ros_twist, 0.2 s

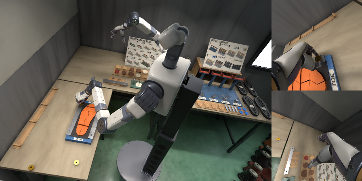R 538 -317 432, 0 0 -100, 100 0 0, 96, tips 15 -12 123, 21 106 124, 4 106 125, -13 107 122, -28 104 102. L 575 111 54, 1 -1 -100, -81 -59 0, 11, tips 18 -30 124, 15 -68 125, 7 -45 63, -10 -43 56, -22 -42 51. Camera -39 786 1066, 22 -70 -68, -89 -43 16

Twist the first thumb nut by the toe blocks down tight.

right_twist: {linear: {x: 0.000, y: 0.000, z: 0.000}, angular: {x: 0.00, y: 0.00, z: 0.00}}
right_gripper: {position: 0.096}
right_thumb: {thumb_x: 0.000, thumb_y: 0.000, thumb_z: 0.000}
right_index: {index_x: 0.000, index_y: 0.000, index_z: 0.000}
right_middle: {middle_x: 0.000, middle_y: 0.000, middle_z: 0.000}
right_ring: {ring_x: 0.000, ring_y: 0.000, ring_z: 0.000}
right_little: {little_x: 0.000, little_y: 0.000, little_z: 0.000}
left_twist: {linear: {x: 0.000, y: 0.000, z: 0.000}, angular: {x: -0.01, y: 0.00, z: -0.40}}
left_gripper: {position: 0.000}
left_thumb: {thumb_x: -0.007, thumb_y: 0.006, thumb_z: 0.000}
left_index: {index_x: 0.000, index_y: 0.000, index_z: 0.000}
left_middle: {middle_x: 0.000, middle_y: 0.000, middle_z: 0.000}
left_ring: {ring_x: 0.000, ring_y: 0.000, ring_z: 0.000}
left_little: {little_x: 0.000, little_y: 0.000, little_z: 0.000}
